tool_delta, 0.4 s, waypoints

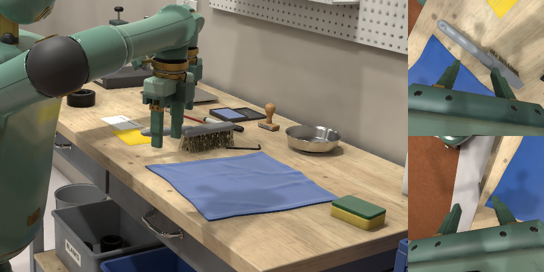R -51 396 1219, -1 100 0, 47 0 88, 61. L -31 436 1578, 0 100 1, 47 -1 88, 61. Camera 1459, 2 31 95, 100 -5 0

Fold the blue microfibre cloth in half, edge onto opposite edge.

R422532577500499554475 L502377548500500554475
